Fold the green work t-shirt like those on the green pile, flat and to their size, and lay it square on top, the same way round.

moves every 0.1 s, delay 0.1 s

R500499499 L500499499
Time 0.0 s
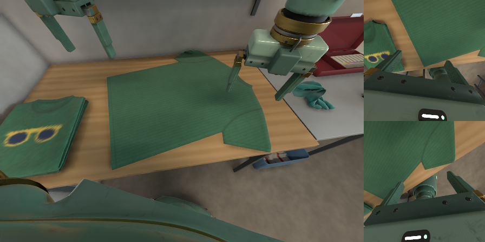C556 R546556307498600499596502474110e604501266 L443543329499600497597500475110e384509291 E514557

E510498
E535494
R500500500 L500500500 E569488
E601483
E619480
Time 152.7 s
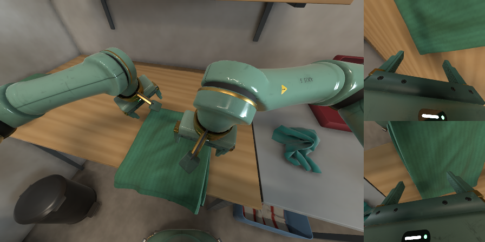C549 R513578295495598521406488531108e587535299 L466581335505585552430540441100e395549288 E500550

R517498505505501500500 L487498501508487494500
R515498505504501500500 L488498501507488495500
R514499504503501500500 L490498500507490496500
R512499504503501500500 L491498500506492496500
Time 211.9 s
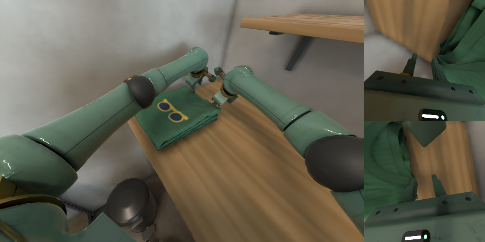C543 R547586375501580560575460552038e565546273 L520588412509583555426542448037e469546327 E528544

R500499499500500500540 L500499499501500500540
R500497499500500500540 L500497499501500500540
R500495499501500499540 L499495499501500499533
R499492499 L499492499
R499490499501500498500 L499490498501501499500
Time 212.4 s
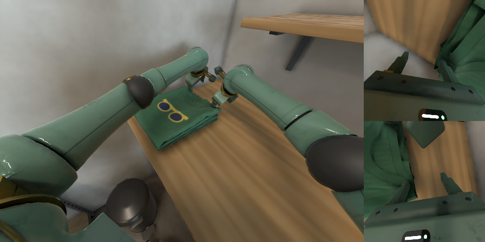C543 R547585375501579561575459552080e566546273 L520586412509582556426544448079e467547327 E528544

R498486498501500498500e503490500 L498486498501501498500
R498483497501500497500 L496484497502500498500
R496481495 L495481495
R492479492 L492480492
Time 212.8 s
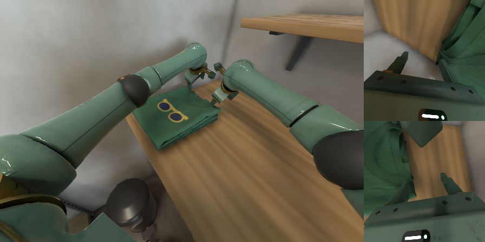C543 R546579375504578562574456551080e567542273 L519581411511581558427546449079e462546329 E528544

R488478486499500500500 L487479488
R485476480498501501500 L482478483499500500500
R482476476497501502500 L477478480499500501500
R480477473497500502500 L474478478e466494504
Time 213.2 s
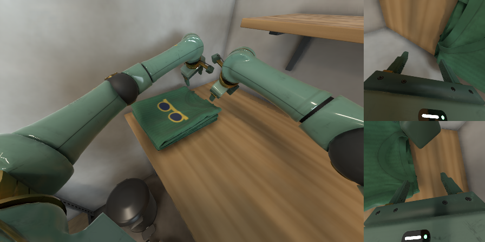C543 R541570368504579561574457551080e572537271 L513572406511581558427546449079e451546330 E528544

R480479472497500501500 L474479476498500501500
R481481471497501501500 L474478475498500501500
R482484471495501503500 L474478476497501502500
R484486471494501504500e505485497 L475479476496501503500
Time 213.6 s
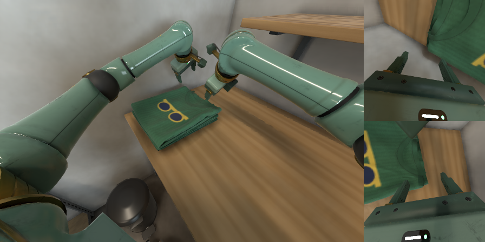C543 R533562357502582558576461552080e575533270 L502563396510582557426545449079e437543331 E528544

R487487470493501504500 L476479475495501503500
R488489468493501504500 L476479474495500502500
R488490466492500505500 L476479473495500502500
R490490465492500505500 L476479472495501503500
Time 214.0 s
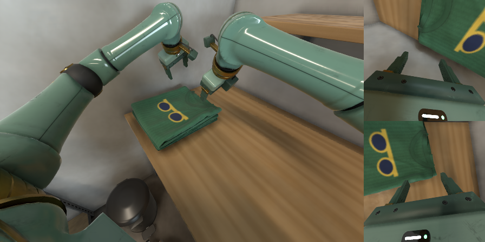C543 R528557344498586550578470554080e579527268 L492555386508585552425539447079e428538329 E528544

R492491465493501504500 L478480472496501503500
R493493467494501503500 L479482473496501502500
R494495470494501503500 L481484476496500502500
R496497475495501503500 L483487480496500502500
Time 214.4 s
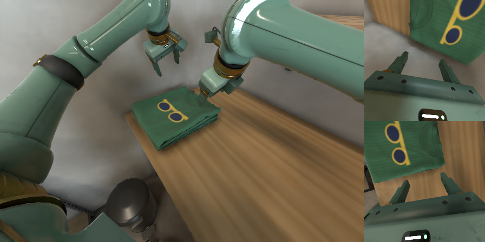C543 R524553331494590543580479556080e583522265 L483547375506588548423535447079e419531327 E528544

R497498481496500502500 L488490485
R498499487497500502500 L492494489498500501500
R499499493498500501500 L496496494
hold
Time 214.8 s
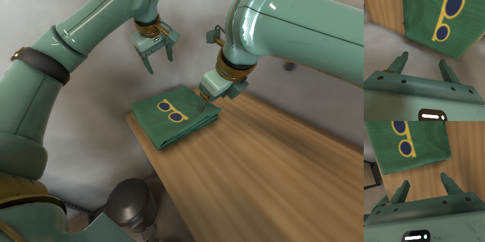C543 R523553324491592539581484556080e585521264 L478544369504589545422532446079e416528325 E528544

L500499499
hold
R499500499 L499500500
R496501500 L497503500499500501500
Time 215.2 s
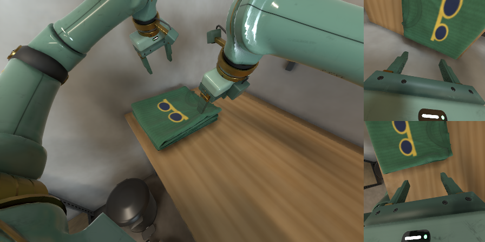C543 R523553324491592538581484556080e585520264 L478544369504589545422531446079e416528325 E528544

R493503501499500501500 L494506501499500502500
R488506503 L491511503500500503500
R484508503499500501500 L488515504500500504500
R480511503499500502500 L484520505500500505500
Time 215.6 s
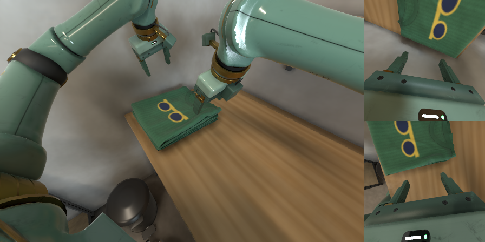C543 R519555325490592537581486556080e582522266 L475548370501590544421528445079e414530324 E528544

R478513503499500503500 L482523505499499506500
R476515504498500503500 L481526506499499507500
R475516504498500503500 L480526506499499507500
R475517503498500503500 L481526504500499507500
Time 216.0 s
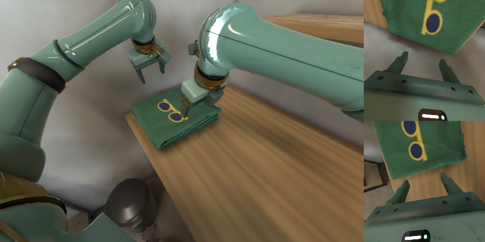C543 R509562327487593534582491557080e575525269 L467558373492590543419519444079e410535323 E528544

R476517502499500503500 L482525503500499508500
R478517502499500503500 L484524503499499508500
R479517501498500503500 L485523503499500508500
R480517501498500503500 L485522501499500507500
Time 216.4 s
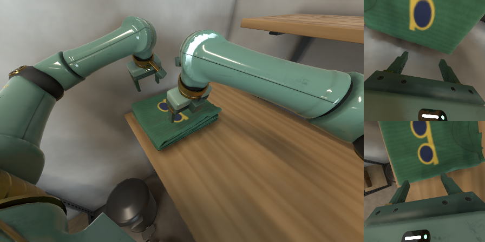C543 R500569328483593532582496557080e568530272 L460569374481589542418510443079e408539322 E528544

R481518499499500503500 L486522500499500506500
R482518499499500502500 L488521500499500505500
R483517499499500502500 L490520500499500504500
R487516499499500502500 L492518499499499504500
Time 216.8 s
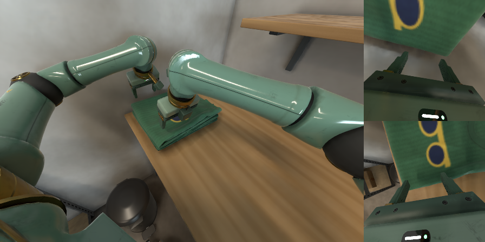C543 R492577328480593529582500557080e562535273 L455578375475588541418503443079e406543321 E528544

R491516498499500502500 L494516498500500504500
R496515499 L497515498
R499514499 L499514499500500501500
R500513500 L500513500
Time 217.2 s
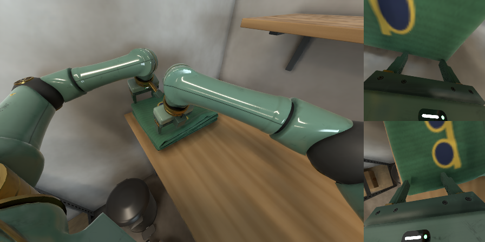C543 R490583328478593529582502557080e561540274 L453585374471587540418499443079e406545321 E528544

R501512500 L500512500
R500511500 L500511499
R500509500 L500509499
R500507499 L500507499
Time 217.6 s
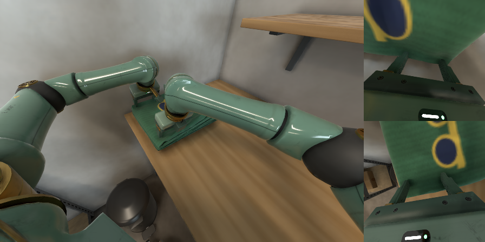C543 R490588328478593528582502557080e561543274 L453589374471587540418499443079e406547320 E528544

R500506499 L500505499
R500504499 L499503499
R500503500 L499503500
hold
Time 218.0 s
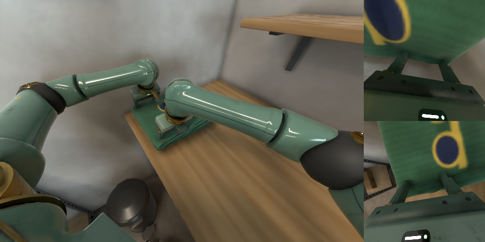C543 R490590328478593529582502557080e561544274 L453591374471587540418499443079e405548320 E528544

hold
hold
R500498500 L500498500
R500494500 L500494500
R500489500 L500489500
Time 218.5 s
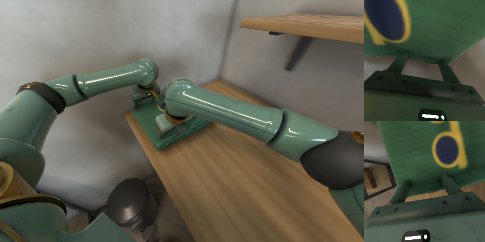C543 R490589328478593529582502557080e561543273 L453590374471587540418499443079e406548320 E528544

R499484499 L500484500
R499481499 L500482499
R500480499 L500481500
R505482502 L503482502
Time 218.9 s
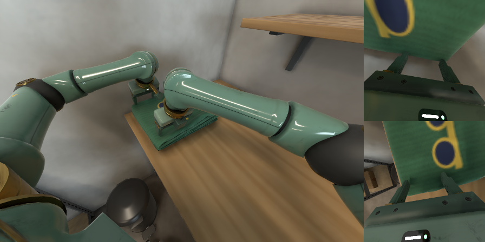C543 R490582328478593529582502557080e561539274 L453583374471587540418499443079e406545321 E528544

R510484506 L509484506
R518486513 L519487512
R525488518 L527488517
R531491521 L531491520
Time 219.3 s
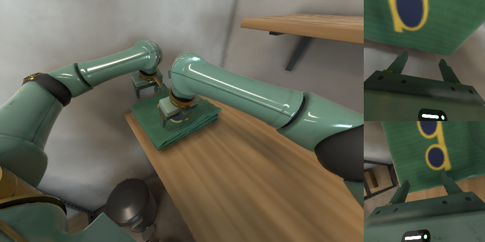C543 R497576333478593529582502557080e564537273 L460578379471587540418499443079e414543325 E528544

R532494521 L532494521
R530497521 L531497521
R529499521 L530499520
R530501521 L530501520
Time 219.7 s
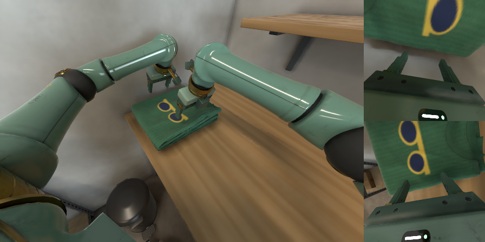C543 R510575342478593528582502557080e567537273 L473576388471587539418498443079e430543330 E528544

R530502520 L530501520
R528503519 L528502519
R524503517 L525502517
R518502513 L519502513
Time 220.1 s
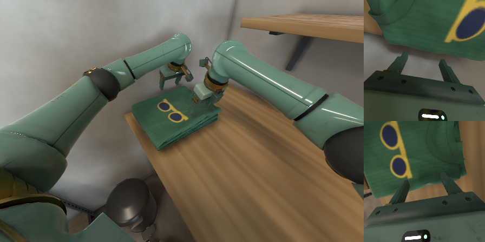C543 R521576350478593528582502557080e567539272 L485577396471587539418498443079e446543331 E528544

R512502508 L513502508
R506500504 L506501504
hold
hold
